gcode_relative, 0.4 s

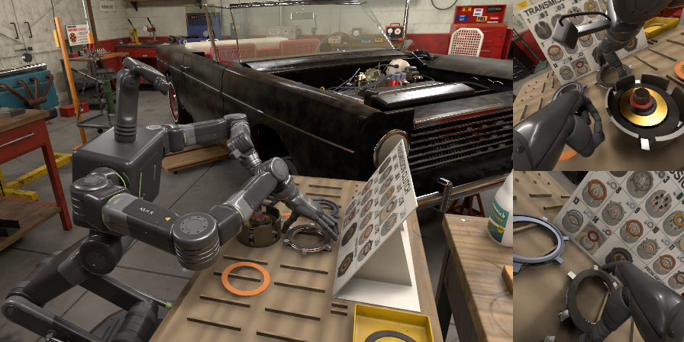R 623 -80 40, 0 0 -100, 100 -4 0, 96, tips 15 -25 115, 21 118 118, 4 120 117, -13 120 113, -28 116 93. L 490 36 55, -5 -30 -95, -98 18 0, 0, tips 17 -40 106, 19 -50 107, 7 -44 68, -10 -41 60, -21 -41 55. Base. Camera 589 -1014 642, -11 91 -40, 99 11 -3

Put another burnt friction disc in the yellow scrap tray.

T1 G91 G1 X-0.7 Y-1.3 Z-6.1
